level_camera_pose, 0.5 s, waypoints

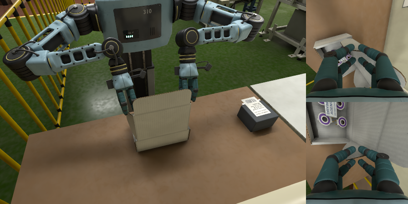R -101 479 449, 19 86 -48, 32 -51 -80, 4, tips 18 -10 131, 19 10 131, -19 10 131, -19 -12 132. L 122 481 505, 4 86 -51, 7 -51 -86, 7, tips 18 10 131, 19 -13 132, -19 -10 131, -19 11 131. Base. Camera 696, -2 70 71, 100 3 0
R475620362519586452532449420004t500500500i500500500m500500500r500500500 L531620376504586449507449414007t500500500i500500500m500500500r500500500 B500500500

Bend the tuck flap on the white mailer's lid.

R472609362542589483492485401004r500501500 L548620377442579478503475403004i500503500
